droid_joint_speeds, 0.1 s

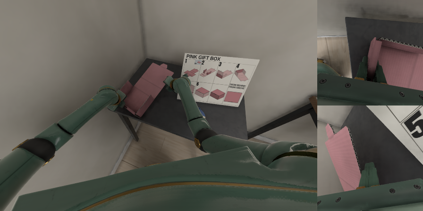R joints 27 -3 -2 77 25 -61 59, 632 -171 929, 73 18 -65, -40 -67 -63, 0. L joints 44 26 -58 87 55 -87 119, 539 145 904, 42 -5 -91, 62 -71 33, 13. Torso joints 435. Base. Camera 107 -13 1461, 56 -11 -82, -19 -98 0

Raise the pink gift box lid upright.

[0.00, 0.02, 0.02, -0.04, 0.08, 0.06, -0.03, 0.96, 0.09, -0.12, -0.02, -0.19, 0.11, -0.15, -0.02, 0.92, 0.000, 0.000, 0.000, 0.00]
